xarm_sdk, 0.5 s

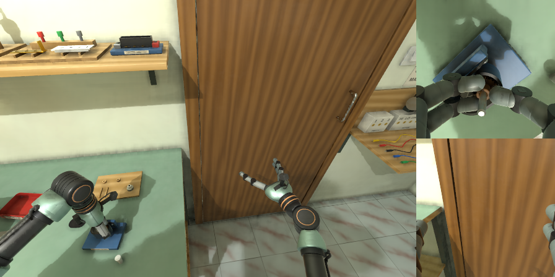R 652 -106 155, 86 50 -7, 50 -86 4, 126, tips 0 -75 146, 12 74 147, -12 74 147. L 383 410 63, 3 3 -100, -59 -80 -4, 5, tips 0 12 129, 12 -9 131, -12 -11 131. Base. Camera 137 14 699, 77 12 -63, 16 -99 0
right.set_servo_cartesian([651.6, -105.8, 154.6, 148.9, -85.2, 61.2])
right.set_gripper_position(850)
right.move_thumb(0.0, -74.9, 145.6)
right.move_index(11.5, 73.6, 146.7)
right.move_middle(-11.5, 73.6, 146.7)
left.set_servo_cartesian([383.1, 409.7, 62.9, -177.7, -0.2, -36.4])
left.set_gripper_position(32)
left.move_thumb(0.0, 12.1, 129.1)
left.move_index(11.5, -8.9, 130.9)
left.move_middle(-11.5, -10.5, 131.2)
base.move(0.0, 0.0, 0.0)

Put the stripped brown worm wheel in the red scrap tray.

right.set_servo_cartesian([651.6, -105.4, 154.6, 149.1, -85.2, 61.0])
left.set_servo_cartesian([383.2, 410.1, 76.0, -177.8, -0.2, -36.3])
left.set_gripper_position(10)
left.move_thumb(0.0, 11.1, 127.7)
left.move_index(11.5, -8.0, 129.9)
left.move_middle(-11.5, -8.5, 129.2)
